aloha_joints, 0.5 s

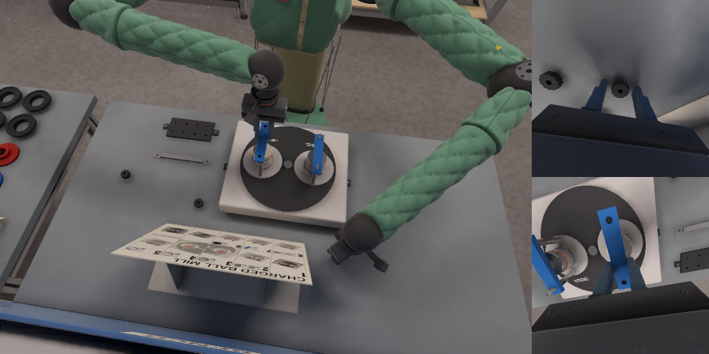R joints 101 26 -95 115 -90 85 -99, 658 54 192, 15 2 -99, 13 -99 0, 25. L joints 97 47 -112 86 96 -73 86, 876 355 17, 0 0 -100, 75 -67 0, 44. Torso joints 590. Base. Camera 1129 196 903, -43 -12 -89, -28 96 0
[1.690, 0.825, -1.950, 1.509, 1.667, -1.279, 1.499, 0.40, 1.764, 0.461, -1.651, 2.013, -1.568, 1.477, -1.724, 0.23, 0.590, 0.000, 0.000, 0.000]

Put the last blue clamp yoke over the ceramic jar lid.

[1.686, 0.824, -1.950, 1.508, 1.665, -1.275, 1.500, 0.40, 1.736, 0.460, -1.670, 2.018, -1.606, 1.459, -1.716, 0.00, 0.590, 0.000, 0.000, 0.000]
